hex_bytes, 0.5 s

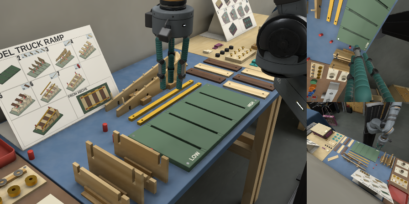R 48 369 750, 1 100 1, 88 -1 48, 34. Base. Camera 572, 0 50 87, 100 0 0

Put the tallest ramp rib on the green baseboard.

5E02F298A8067F9C01BBE800800800
